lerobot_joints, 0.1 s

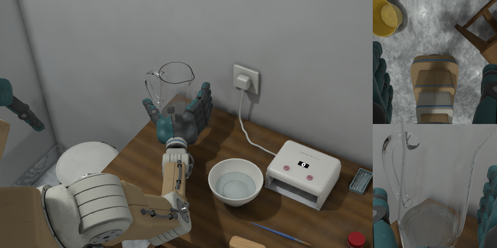R joints 24 24 42 27 22 83, 748 -514 99, 97 -23 0, -23 -97 10, 156, tips 0 -96 180, 43 93 183, 14 93 183, -14 93 183, -43 93 183. L joints 63 -9 59 4 -117 116, 620 -9 229, -1 0 -100, 0 -100 0, 156, tips 0 97 180, 43 -93 183, 14 -93 183, -14 -93 183, -43 -93 183. Torso joints 497. Camera -649 -286 1388, 70 -13 -70, -22 -98 -4
{"right_j1.pos": 24.3, "right_j2.pos": 24.3, "right_j3.pos": 42.2, "right_j4.pos": 26.8, "right_j5.pos": 22.0, "right_j6.pos": 83.2, "right_grip.pos": 100, "right_thumb_x.pos": 0.0, "right_thumb_y.pos": -96.4, "right_thumb_z.pos": 180.4, "right_index_x.pos": 42.7, "right_index_y.pos": 93.1, "right_index_z.pos": 183.5, "right_middle_x.pos": 14.2, "right_middle_y.pos": 93.1, "right_middle_z.pos": 183.5, "right_ring_x.pos": -14.2, "right_ring_y.pos": 93.1, "right_ring_z.pos": 183.5, "right_little_x.pos": -42.7, "right_little_y.pos": 93.1, "right_little_z.pos": 183.5, "left_j1.pos": 63.0, "left_j2.pos": -9.2, "left_j3.pos": 59.1, "left_j4.pos": 4.4, "left_j5.pos": -116.7, "left_j6.pos": 115.5, "left_grip.pos": 100, "left_thumb_x.pos": 0.0, "left_thumb_y.pos": 96.6, "left_thumb_z.pos": 180.2, "left_index_x.pos": 42.7, "left_index_y.pos": -93.4, "left_index_z.pos": 183.4, "left_middle_x.pos": 14.2, "left_middle_y.pos": -93.4, "left_middle_z.pos": 183.4, "left_ring_x.pos": -14.2, "left_ring_y.pos": -93.4, "left_ring_z.pos": 183.4, "left_little_x.pos": -42.7, "left_little_y.pos": -93.4, "left_little_z.pos": 183.4, "t1.pos": 497.2}

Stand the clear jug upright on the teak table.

{"right_j1.pos": 22.3, "right_j2.pos": 24.3, "right_j3.pos": 45.6, "right_j4.pos": 29.0, "right_j5.pos": 20.8, "right_j6.pos": 81.1, "right_grip.pos": 100, "right_thumb_x.pos": 0.0, "right_thumb_y.pos": -97.1, "right_thumb_z.pos": 179.8, "right_index_x.pos": 42.7, "right_index_y.pos": 92.7, "right_index_z.pos": 183.6, "right_middle_x.pos": 14.2, "right_middle_y.pos": 92.7, "right_middle_z.pos": 183.6, "right_ring_x.pos": -14.2, "right_ring_y.pos": 92.7, "right_ring_z.pos": 183.6, "right_little_x.pos": -42.7, "right_little_y.pos": 92.7, "right_little_z.pos": 183.6, "left_j1.pos": 63.0, "left_j2.pos": -9.3, "left_j3.pos": 59.1, "left_j4.pos": 4.3, "left_j5.pos": -116.8, "left_j6.pos": 115.5, "left_grip.pos": 100, "left_thumb_x.pos": 0.0, "left_thumb_y.pos": 96.6, "left_thumb_z.pos": 180.2, "left_index_x.pos": 42.7, "left_index_y.pos": -93.4, "left_index_z.pos": 183.4, "left_middle_x.pos": 14.2, "left_middle_y.pos": -93.4, "left_middle_z.pos": 183.4, "left_ring_x.pos": -14.2, "left_ring_y.pos": -93.4, "left_ring_z.pos": 183.4, "left_little_x.pos": -42.7, "left_little_y.pos": -93.4, "left_little_z.pos": 183.4, "t1.pos": 497.2}
